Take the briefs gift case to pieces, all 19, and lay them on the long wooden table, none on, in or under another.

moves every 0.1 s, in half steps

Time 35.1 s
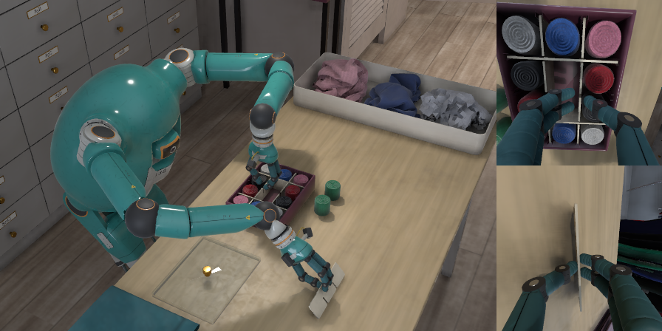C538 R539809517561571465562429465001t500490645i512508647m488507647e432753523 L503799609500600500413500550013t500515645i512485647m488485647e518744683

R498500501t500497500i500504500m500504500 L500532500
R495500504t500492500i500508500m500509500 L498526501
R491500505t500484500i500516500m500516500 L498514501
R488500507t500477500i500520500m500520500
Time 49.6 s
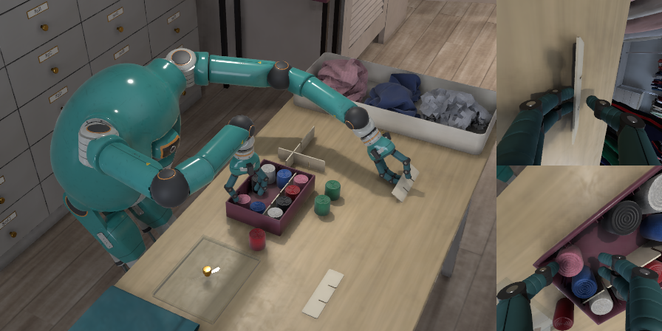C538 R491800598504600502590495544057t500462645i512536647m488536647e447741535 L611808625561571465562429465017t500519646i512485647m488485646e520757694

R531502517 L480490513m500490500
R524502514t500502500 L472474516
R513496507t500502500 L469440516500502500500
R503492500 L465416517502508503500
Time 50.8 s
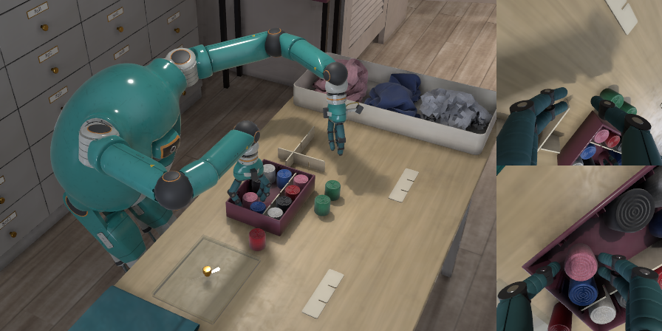C538 R492805597501600500590499544056t500463645i512536647m488536647e449744537 L559793644503596472505472404034t500526645i512475647m488475647e516741722

L383510535538578501500e496478505
Re499494498 L387510534538574496500
L406506529531562494500
L430504521524546494500
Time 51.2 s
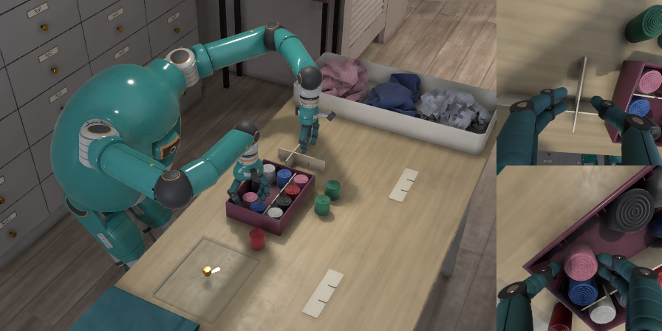C538 R492805597501600500590499544056t500463645i512536647m488536647e449743537 L537795651500600496458496410034t500526645i512475647m488475647e515737725

L463504511513526497500
L488502501
hold
hold
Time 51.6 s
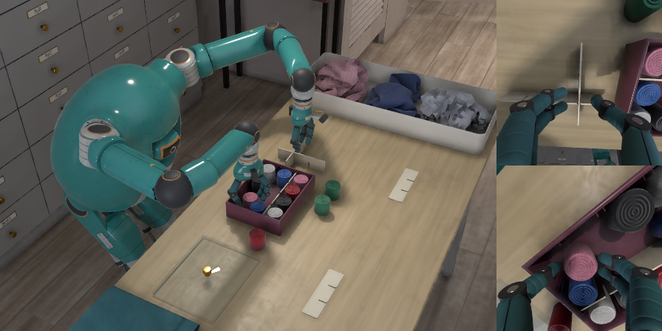C538 R492805597501600500590499544056t500463645i512536647m488536647e449743537 L534795652500600500451500413034t500526645i512475647m488475647e515737725

hold
R498500501t500505500i500495500m500495500 L502518499t500495500i500506500m500505500
R498500504 L502534499498498501500
Rt500505500i500495500m500495500 L502540499t500495500i500506500m500505500
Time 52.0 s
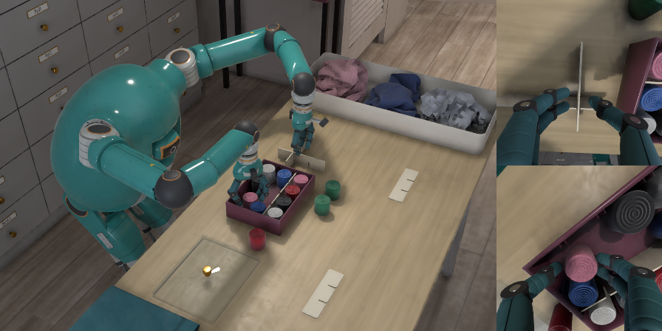C538 R492805597501600500590499544048t500467645i512532647m488532647e449743537 L534800652500600499452499412026t500522645i512479647m488479647e515738725

Rt500505500i500495500m500494500 L500538500498500501500t500495500i500506500m500505500
Rt500505500i500495500m500494500 L499532498t500495500i500506500m500505500
Rt500505500i500495500m500494500 L499524498t500495500i500506500m500505500
Rt500501500i500499500m500499500 L500514500t500495500i500506499m500505500
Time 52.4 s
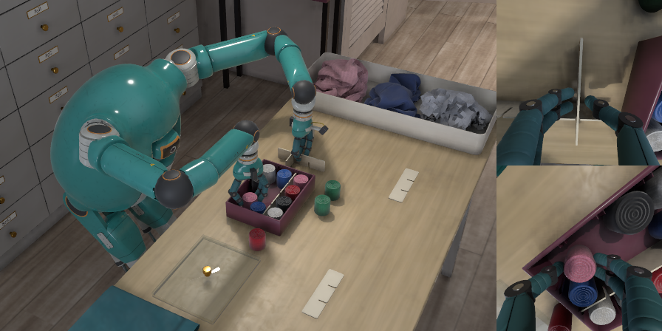C538 R492805597501600500590499544041t500470646i512529647m488528647e449743537 L534806652499600499452498412014t500516645i512485647m488484647e516742725

Rt500505499i500496499m500496499 Lt500495500i500506499m500505500
Rt500510497i500493498m500492497 Lt500495500i500506500m500505500
Rt500514496i500490497m500489497 L500500500t500495500i500505500m500505500
R500494500 Lt500495500i500505500m500505500
